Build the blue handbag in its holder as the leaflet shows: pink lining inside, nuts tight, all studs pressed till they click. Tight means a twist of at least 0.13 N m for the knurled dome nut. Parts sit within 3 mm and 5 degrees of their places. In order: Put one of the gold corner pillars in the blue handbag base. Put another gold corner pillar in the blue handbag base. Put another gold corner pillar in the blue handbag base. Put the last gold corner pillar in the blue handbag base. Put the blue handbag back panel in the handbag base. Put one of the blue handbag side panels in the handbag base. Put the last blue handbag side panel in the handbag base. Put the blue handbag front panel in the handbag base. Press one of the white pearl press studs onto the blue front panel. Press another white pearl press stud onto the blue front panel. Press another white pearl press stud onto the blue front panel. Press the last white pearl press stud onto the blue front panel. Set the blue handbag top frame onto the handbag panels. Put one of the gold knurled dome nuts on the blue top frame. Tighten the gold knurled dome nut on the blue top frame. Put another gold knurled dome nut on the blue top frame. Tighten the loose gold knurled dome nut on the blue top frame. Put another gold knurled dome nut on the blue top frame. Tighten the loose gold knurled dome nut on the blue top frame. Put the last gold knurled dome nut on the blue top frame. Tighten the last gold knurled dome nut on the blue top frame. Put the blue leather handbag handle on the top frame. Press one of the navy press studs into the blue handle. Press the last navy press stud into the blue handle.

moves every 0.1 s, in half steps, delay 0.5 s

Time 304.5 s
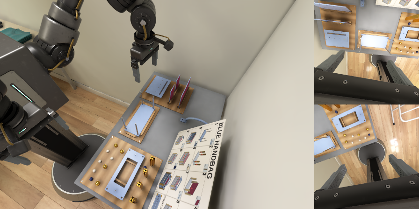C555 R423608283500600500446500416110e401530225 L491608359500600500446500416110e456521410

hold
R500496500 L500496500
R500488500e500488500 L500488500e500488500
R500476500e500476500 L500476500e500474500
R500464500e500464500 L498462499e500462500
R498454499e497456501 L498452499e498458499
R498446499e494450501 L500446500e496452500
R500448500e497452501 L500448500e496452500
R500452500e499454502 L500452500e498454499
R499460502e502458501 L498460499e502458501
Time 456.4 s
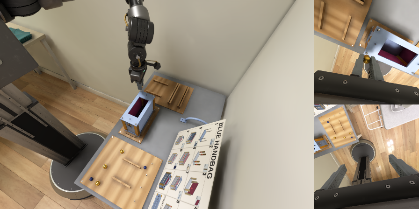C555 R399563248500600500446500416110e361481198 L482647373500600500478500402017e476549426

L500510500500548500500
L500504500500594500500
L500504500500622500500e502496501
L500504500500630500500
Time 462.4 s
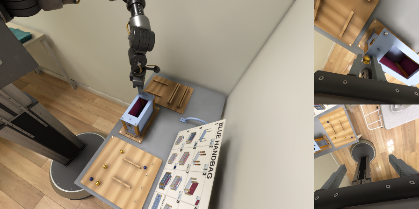C555 R399563248500600500446500416110e361481198 L482655373500600500493500400025e476554425

L500498500500628500500
L500498500500628500500
L499498502501628498500e502496497
L499498502501628498500
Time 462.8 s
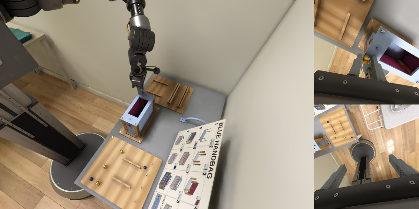C555 R399563248500600500446500416110e361481198 L482655373500600500472500404025e476554425

L500498500501626498500
L500498500500628500500e502494497
L500498500500628500500
L502498501501626498500
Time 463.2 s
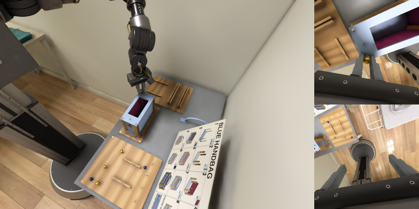C555 R399563248500600500446500416110e361481198 L482655373500600500404500473017e477553425

L500498500501626498500
L500500500500628500500e502496497
L500500500500626500500
L501498498498628499500
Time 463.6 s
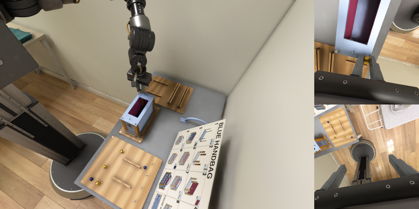C555 R399563248500600500446500416110e361481198 L481655373500600500418500558017e477552424

L501498498498628499500e501494498
L500500500500628500500
L500500500501628498500
L500500500501628498500
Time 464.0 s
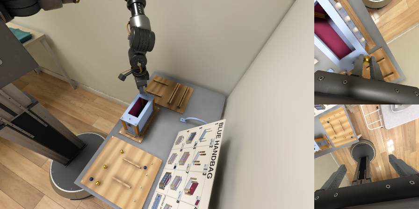C555 R399563248500600500446500416110e361481198 L481655373500600500493500600017e477552424

L501498498500626500500e502494501
L501500498500626500500
L500500500500628500500
L500500500500628500500e502494497
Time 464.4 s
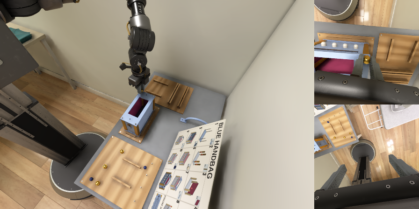C555 R399563248500600500446500416110e361481198 L481655373500600500565500576017e478551424

L500500500500628500500
L500498500500628500500
L500498500500610500514
L500498500500528500508
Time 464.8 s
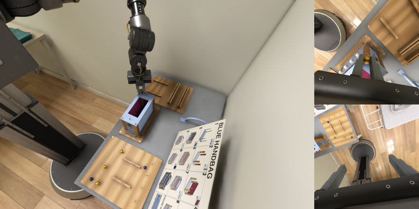C555 R399563248500600500446500416110e361481198 L482655373500600500599500486017e478551423

L500498500500438500500e501498498
L498500499500384500500
L498500499500374500500
L500500500500372500500
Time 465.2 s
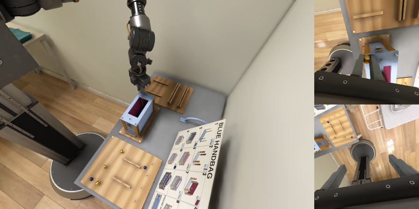C555 R399563248500600500446500416110e361481198 L482655373500600500554500416017e478550423

L502500501500372500500e499502502
L500500500500372500500
L500500500500372500500
L498500499500374500500e500502500
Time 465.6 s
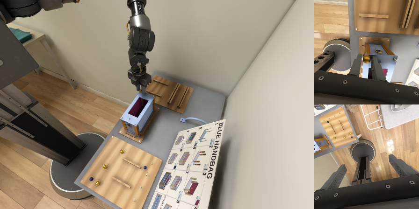C555 R399563248500600500446500416110e361481198 L482655373500600500588500452025e478550423

L500500500500372500500
L500500500500374500500
L499500502500372500500
L500498500498372499500e498500499
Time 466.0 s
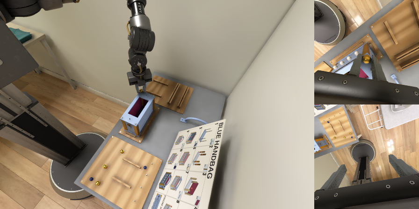C555 R399563248500600500446500416110e361481198 L482655373500600500593500538025e478551423

L498500499500372500500
L499500497499372502500
L498500499499372502500
L500498500500372500500e500500500
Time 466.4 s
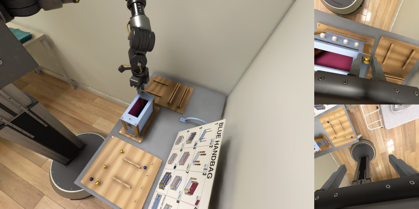C555 R399563248500600500446500416110e361481198 L482655373500600500529500596025e478552424

L499500502500372500500
L500500500500372500500
L500500500500372500500
L500500500500372500500e501500498
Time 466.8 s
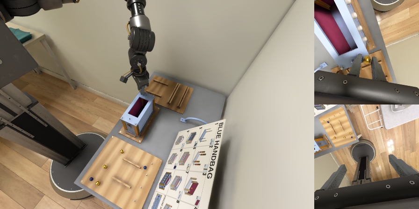C555 R399563248500600500446500416110e361481198 L482655373500600500444500583025e477552424

L500500500499374502500
L500498500499372502500
L499500502499372502500
L500500500500374500500
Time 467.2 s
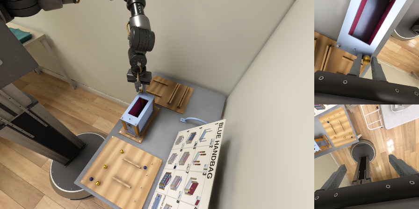C555 R399563248500600500446500416110e361481198 L482655373500600500400500508025e477553425

L500500500500380500500e500502500
L501498498500422500500
L500500500500468500500
L498500499
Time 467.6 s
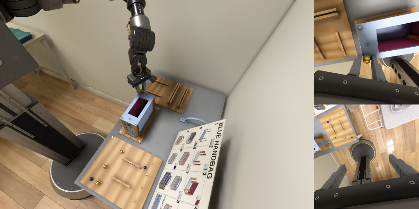C555 R399563248500600500446500416110e361481198 L482655373500600500439500421025e476554425

hold
hold
L500500500500550500489
L500500500500600500500e501496498
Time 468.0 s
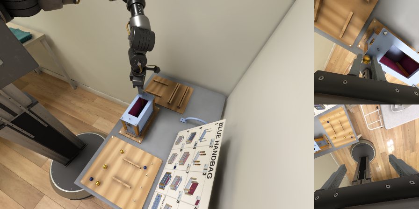C555 R399563248500600500446500416110e361481198 L482655373500600500492500400025e476554425

L500500500500626500500
L501498498500626500500
L500498500500628500500e502496497
L500498500500628500496
L500498500501628498500
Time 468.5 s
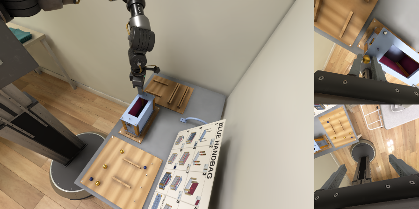C555 R399563248500600500446500416110e361481198 L481655373500600500471500404021e476554425

L500498500501628498500
L500500500500628500500e503496495
L500500500500628500500
L501498498498628499500
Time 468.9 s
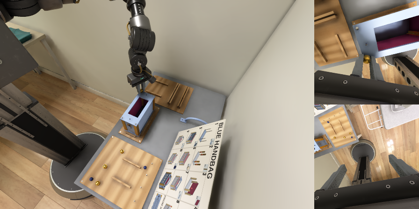C555 R399563248500600500446500416110e361481198 L482655373500600500413500451017e477553425

L500498500498628499500e499496497
L500498500500628500500
L500498500501628498500
L500500500501628498500
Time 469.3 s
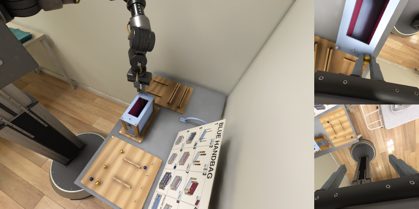C555 R399563248500600500446500416110e361481198 L482655373500600500407500538017e477553424

L500500500498630499500e501492498
L500500500500628500500
L500498500500628500500
L500498500500628500500
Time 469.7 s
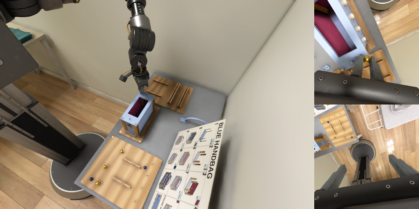C555 R399563248500600500446500416110e361481198 L482655373500600500471500596017e477552424

L500498500500628500500
L500500500500626500500e503494499
L500500500500626500500
L500498500501628498500
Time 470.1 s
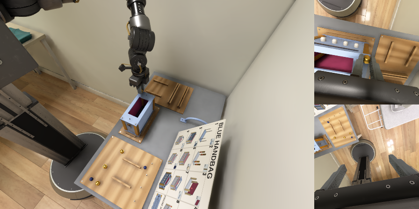C555 R399563248500600500446500416110e361481198 L482655373500600500565500576017e478551424

L500498500500628500500e501496498
L500498500500626500500
L500498500500610500514
L500498500500530500508e501498498
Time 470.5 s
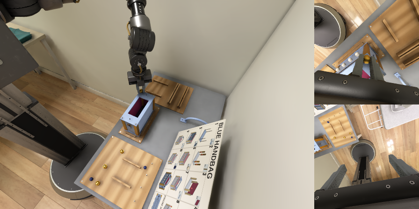C555 R399563248500600500446500416110e361481198 L482655373500600500600500508017e478551423

L500498500500440500500
L500500500500384500500
L500500500500372500500e500500500
L500500500500372500500
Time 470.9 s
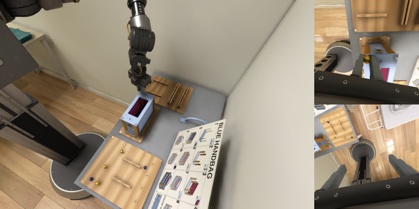C555 R400563248500600500446500416110e361481198 L482655373500600500561500421017e478550423

L500500500500372500500
L500500500500372500500
L500500500500374500500e499502502
L498500499500372500500
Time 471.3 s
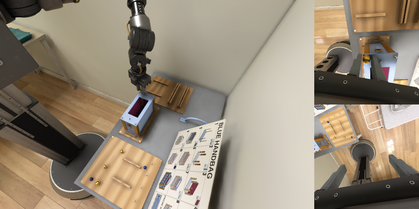C555 R399563248500600500446500416110e361481198 L482655373500600500587500451025e478551423

L498500499500372500500
L500500500500374500500
L500500500500372500500e499502502
L500500500500372500500
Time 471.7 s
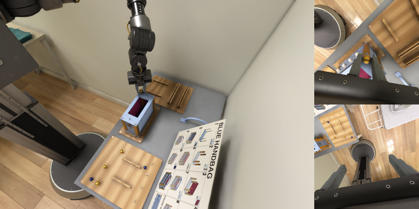C555 R399563248500600500446500416110e361481198 L482655373500600500596500527025e478551424

L500500500500372500500
L499500502500372500500e499502502
L500498500500372500500
L498498499500372500500
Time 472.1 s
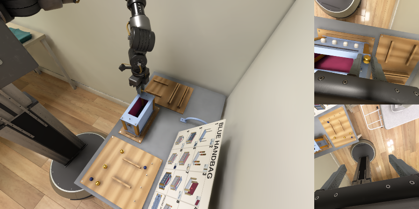C555 R399563248500600500446500416110e361481198 L482655373500600500540500592025e477552424

L498500499499372502500e499500502
L500500500499372502500
L500500500500374500500
L500500500500372500500
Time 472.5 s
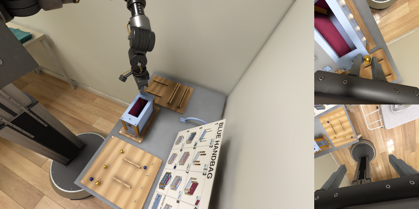C555 R399563248500600500446500416110e361481198 L482655373500600500453500588025e477553424

L500500500500374500500e501500498
L500500500500372500500
L498500499499372502500
L500500500499374502500
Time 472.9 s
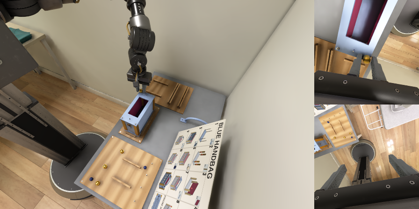C555 R399563248500600500446500416110e361481198 L482655373500600500402500519025e477553425

L500498500500382500500
L499500502500420500500
hold
L500500500
